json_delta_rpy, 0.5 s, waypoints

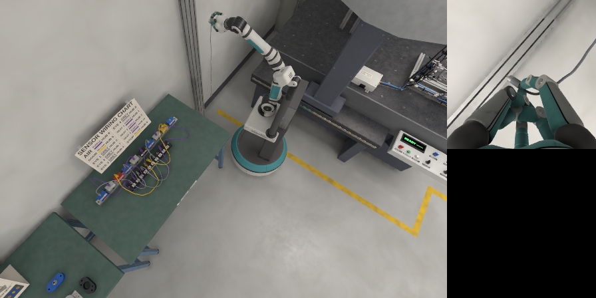R 567 -14 1479, 84 -29 -46, 38 91 13, 21, tips 0 23 109, 10 -3 144, -16 -18 82, -5 8 143, -23 -7 146. Base. Camera -64 1126 2529, 15 -36 -92, -89 -46 3

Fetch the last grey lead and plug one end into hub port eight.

{"arm": {"position": {"x": -9.1, "y": 69.6, "z": 97.9}, "rotation": {"roll": -2.4, "pitch": -10.3, "yaw": 11.8}, "grip": 0.12, "thumb": {"thumb_x": 0.0, "thumb_y": 4.4, "thumb_z": -9.2}, "index": {"index_x": -6.3, "index_y": 5.0, "index_z": -4.4}, "middle": {"middle_x": 3.0, "middle_y": 1.5, "middle_z": 11.3}, "ring": {"ring_x": 6.1, "ring_y": -6.5, "ring_z": -5.3}}, "base": {"forward": 0.2, "left": -0.1, "turn_left": 0.0}}
